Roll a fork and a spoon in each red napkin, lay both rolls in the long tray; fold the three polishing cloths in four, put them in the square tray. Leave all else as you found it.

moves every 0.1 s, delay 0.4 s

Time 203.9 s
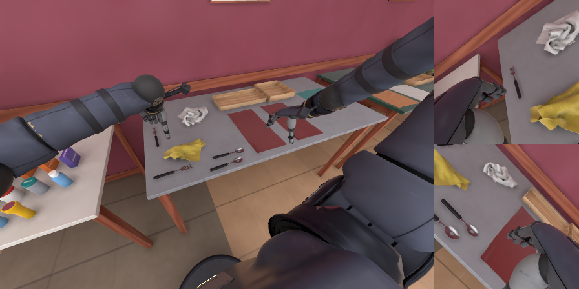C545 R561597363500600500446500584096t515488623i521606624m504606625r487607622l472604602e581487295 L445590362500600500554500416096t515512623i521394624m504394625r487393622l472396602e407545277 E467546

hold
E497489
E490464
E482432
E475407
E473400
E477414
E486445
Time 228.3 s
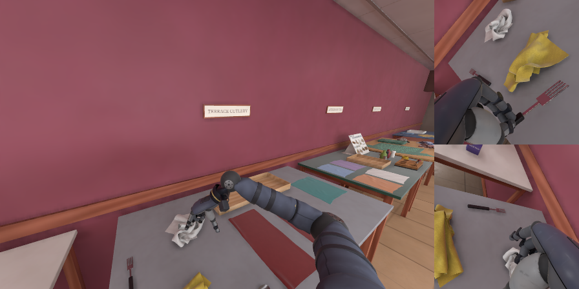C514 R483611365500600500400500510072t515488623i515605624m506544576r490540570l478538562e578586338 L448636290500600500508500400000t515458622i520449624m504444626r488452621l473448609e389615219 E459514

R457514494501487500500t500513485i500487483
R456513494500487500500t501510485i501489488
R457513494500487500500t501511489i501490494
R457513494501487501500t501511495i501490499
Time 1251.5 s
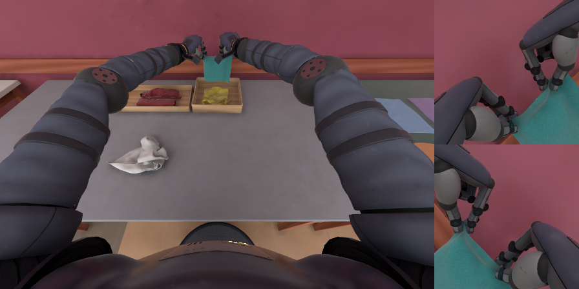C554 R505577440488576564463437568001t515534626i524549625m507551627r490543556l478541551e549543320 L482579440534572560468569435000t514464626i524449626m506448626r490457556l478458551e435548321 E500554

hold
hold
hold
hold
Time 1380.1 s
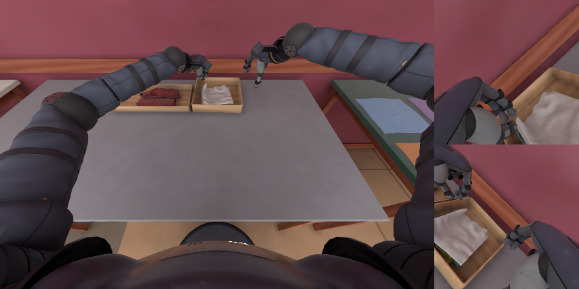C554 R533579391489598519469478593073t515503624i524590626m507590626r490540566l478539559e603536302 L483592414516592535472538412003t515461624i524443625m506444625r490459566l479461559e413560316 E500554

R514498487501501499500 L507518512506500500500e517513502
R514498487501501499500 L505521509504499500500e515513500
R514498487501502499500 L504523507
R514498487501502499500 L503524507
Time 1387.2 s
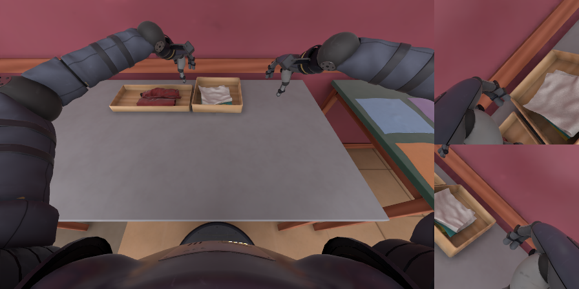C554 R551577375493597525475474593073t515503625i524590626m507590626r490540566l478539559e619537285 L465582403506598520468521408069t515495624i524411625m506411625r490460566l479461560e402548312 E500554

L464495488499501500500
L463497489
L462498490499501500500e481499480
L463498490
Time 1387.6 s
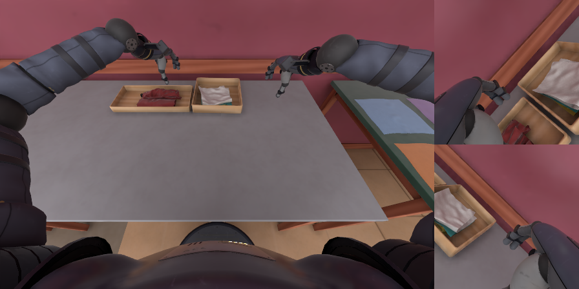C554 R551578375493597525475474593073t515503625i524590626m507590626r490540566l478539559e619537285 L449578396507598520467521408073t515497624i524409625m506409625r490460566l479461560e389547303 E500554

L463497490499501500500
L463498490
L462498490499501500500
L462498490498501501500
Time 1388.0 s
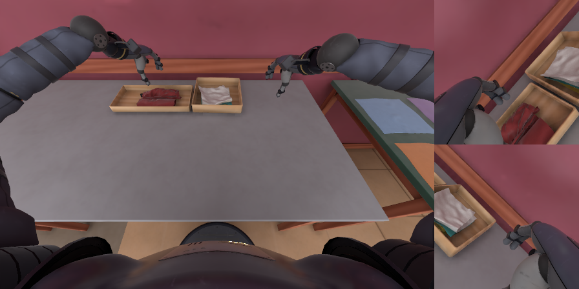C554 R551577375493597525475474593073t515503625i524590626m507590626r490540566l478539559e619536285 L432576392507598519465520408073t515497624i524409625m506409625r490460566l479461560e380547294 E500554

L462498491
L465498491
L473498493499501500500
L482499495
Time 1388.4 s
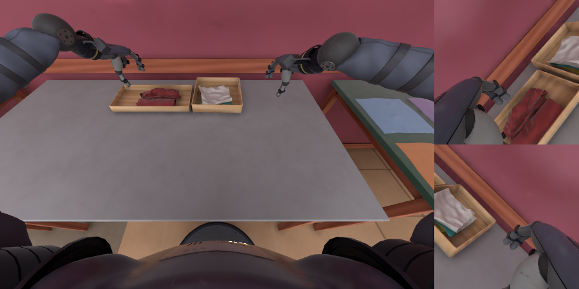C554 R551577376493597525475474593073t515503625i524590626m507590626r490540566l478539559e619537285 L416575387507598518464519409073t515497624i524409625m506409625r490460566l479461560e373548286 E500554

L491499498e498496495
hold
hold
hold
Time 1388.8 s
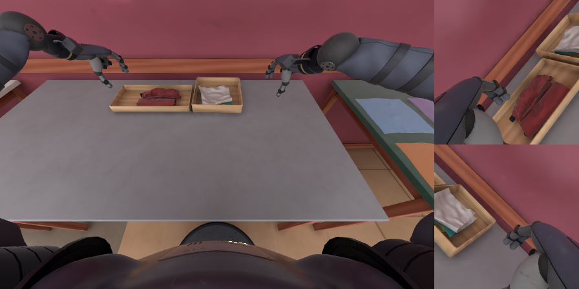C554 R551577376493597525475474593073t515503625i524590626m507590626r490540566l478539559e619537285 L402575384507598516463517409073t515497624i524409625m506409625r490460566l479461560e369549280 E500554

hold
hold
hold
hold
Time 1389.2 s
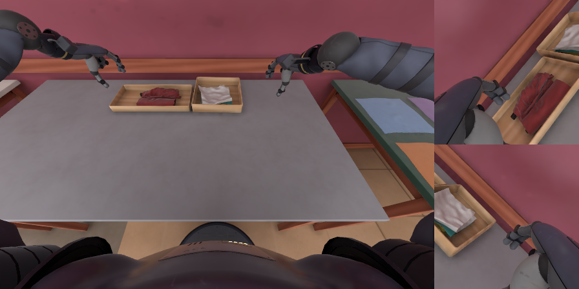C554 R551577375493597525475474593073t515503625i524590626m507590626r490540566l478539559e619536285 L400574383506599516463517409073t515497624i524409625m506409625r490460566l479461560e369548279 E500554

hold
hold
hold
hold
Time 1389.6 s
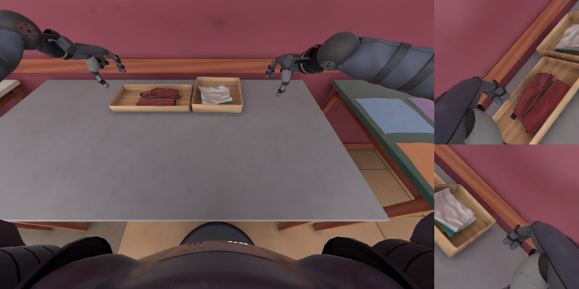C554 R551577375493597525475474593073t515503625i524590626m507590626r490540566l478539559e619536285 L400574383506599516463517409073t515497624i524409625m506409625r490460566l479461560e369548279 E500554

hold
hold
hold
hold
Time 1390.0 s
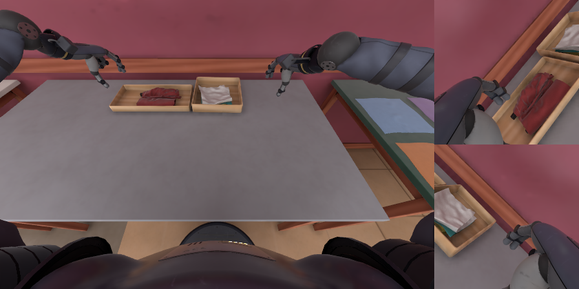C554 R551577375493597525475474593073t515503625i524590626m507590626r490540566l478539559e619536285 L400574383506599516463517409073t515497624i524409625m506409625r490460566l479461560e369548279 E500554

done
